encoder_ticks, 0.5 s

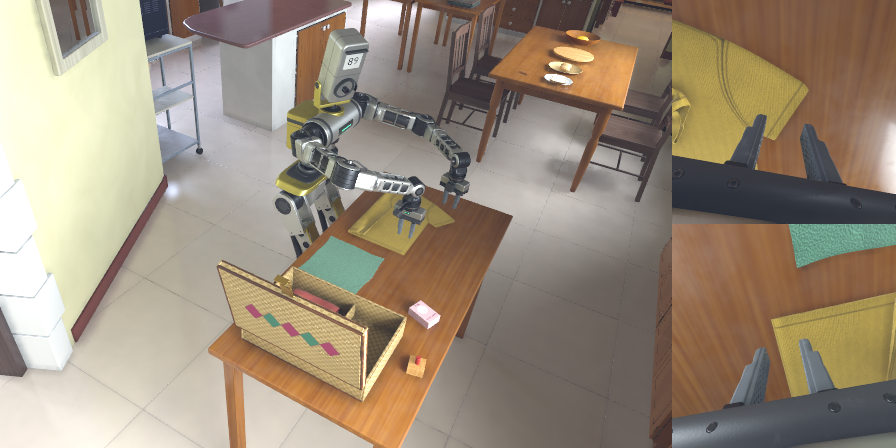R joints 99 33 -113 90 -82 72 144, 484 -160 96, 0 0 -100, -100 0 0, 34. L joints 80 21 -83 63 -100 89 116, 560 140 95, 0 0 -100, 97 -25 0, 39. Torso joints 386. Base. Camera 934 -1698 1287, -35 72 -60, 87 49 8
3174,2427,758,3072,1113,2866,3686,34,2957,2292,1108,2762,912,3061,3373,39,386,0,0,2048

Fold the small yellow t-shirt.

3084,2406,731,3027,1054,2787,3684,34,2887,2278,1077,2733,877,2972,3248,34,386,0,0,2048
